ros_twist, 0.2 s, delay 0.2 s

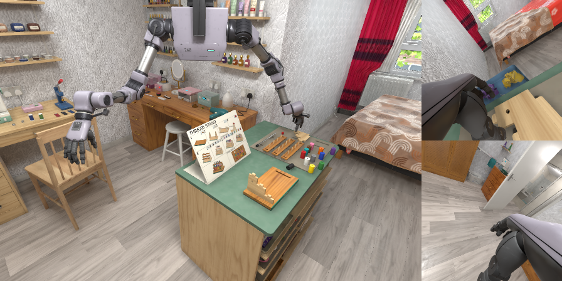R 592 -425 1009, 0 0 -100, 100 0 0, 96, tips 15 -12 123, 26 105 124, 5 106 125, -16 106 122, -40 102 103. L -170 712 798, -2 1 -100, 84 -54 -2, 42, tips 15 -8 125, 24 -85 126, 5 -44 74, -11 -40 66, -27 -38 59. Base. Camera 1327 117 1510, -87 -4 -49, -5 100 2

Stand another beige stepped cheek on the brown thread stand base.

right_twist: {linear: {x: 0.000, y: 0.000, z: 0.000}, angular: {x: 0.00, y: 0.00, z: 0.00}}
right_gripper: {position: 0.096}
right_thumb: {thumb_x: 0.000, thumb_y: 0.000, thumb_z: 0.000}
right_index: {index_x: 0.000, index_y: 0.000, index_z: 0.000}
right_middle: {middle_x: 0.000, middle_y: 0.000, middle_z: 0.000}
right_ring: {ring_x: 0.000, ring_y: 0.000, ring_z: 0.000}
right_little: {little_x: 0.000, little_y: 0.000, little_z: 0.000}
left_twist: {linear: {x: -0.001, y: -0.004, z: -0.086}, angular: {x: 0.04, y: 0.00, z: 0.04}}
left_gripper: {position: 0.042}
left_thumb: {thumb_x: 0.000, thumb_y: 0.000, thumb_z: 0.000}
left_index: {index_x: 0.000, index_y: 0.000, index_z: 0.000}
left_middle: {middle_x: 0.000, middle_y: 0.000, middle_z: 0.000}
left_ring: {ring_x: 0.000, ring_y: 0.000, ring_z: 0.000}
left_little: {little_x: 0.000, little_y: 0.000, little_z: 0.000}
cmd_vel: {linear: {x: 0.000, y: 0.000}, angular: {z: 0.00}}
